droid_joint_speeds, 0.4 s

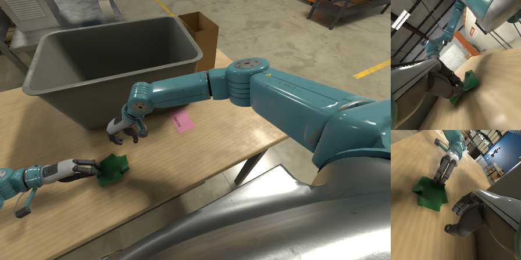R joints 74 14 -94 77 74 -41 0, 488 52 54, 0 0 -100, 41 91 0, 39, tips 16 20 124, 21 73 125, 4 73 125. L joints 43 41 -60 59 142 -74 -110, 431 181 27, -3 -61 -79, 4 79 -61, 0, tips 15 -40 125, 24 -52 126, 4 -51 125. Torso joints 418. Head -27 55. Camera 100 -33 564, 51 -26 -82, -45 -89 0

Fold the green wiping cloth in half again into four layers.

[0.00, 0.00, 0.00, 0.00, 0.00, 0.00, 0.00, 0.60, 0.000, 0.000, 0.000, 0.000, 0.000, 0.000, 0.000, 0.000, 0.000, 0.10, 0.22, -0.07, 0.53, 0.06, 0.25, 0.30, 1.00, 0.000, 0.000, 0.000, 0.000, 0.000, 0.000, 0.000, 0.000, 0.000, 0.001, 0.00, 0.00]
